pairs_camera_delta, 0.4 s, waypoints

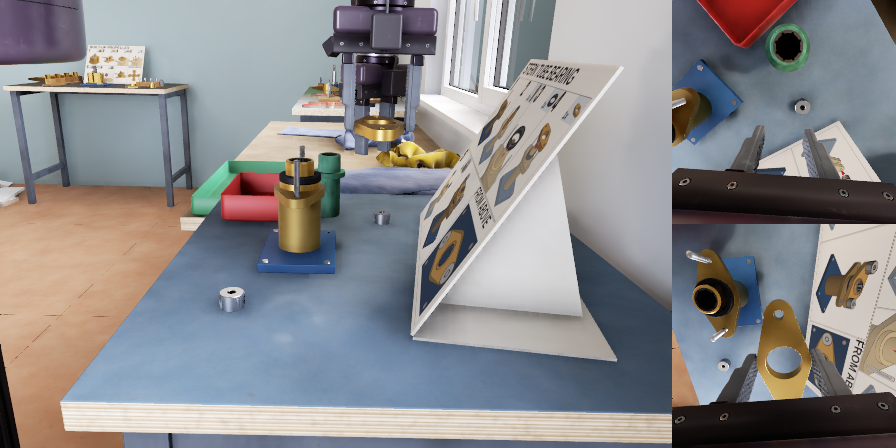R 51 -121 619, -2 95 31, 100 3 0, 59. L 57 -122 824, -3 95 31, 71 -20 67, 42. Base. Camera 273, 2 -95 -31

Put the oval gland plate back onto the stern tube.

R: position x=-85 y=-7 z=+62 rotation rx=+0.0 ry=+0.0 rz=+0.1 grip=-10 | L: position x=+20 y=+73 z=+51 rotation rx=+0.1 ry=+0.1 rz=-0.4 | base forward=+0 left=+0 turn_left=+0.0
